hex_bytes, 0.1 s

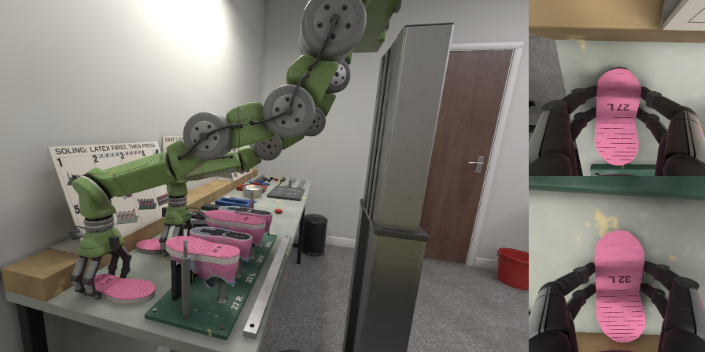R -274 403 769, 0 100 0, -17 0 -98, 63, tips 19 -36 147, 18 43 147, -18 45 147, -18 -40 147. L -389 403 559, 0 100 0, 25 0 97, 54, tips 18 37 146, 18 -33 146, -18 -36 146, -18 36 146. Base. Camera 1219, 1 18 98, 100 -5 0

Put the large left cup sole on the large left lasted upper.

800800800800800800A3A8008507F480079B7F380079B7F38008697E7800800800800800800B10800800800800800800800800800800800800800800800
